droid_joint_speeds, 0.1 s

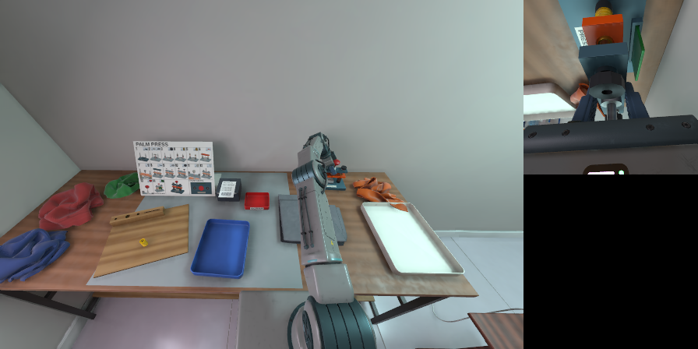R joints -3 76 -44 38 9 68 81, 757 -251 912, -4 -57 -82, 100 -6 -1, 36. Torso joints 535. Base. Head 0 42. Camera 10 149 1553, 74 0 -67, 0 -100 0

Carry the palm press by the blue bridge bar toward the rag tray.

[-0.01, -0.01, 0.00, 0.02, 0.00, -0.01, 0.00, 0.77, 0.001, 0.000, 0.000, 0.00, 0.00, 0.00]
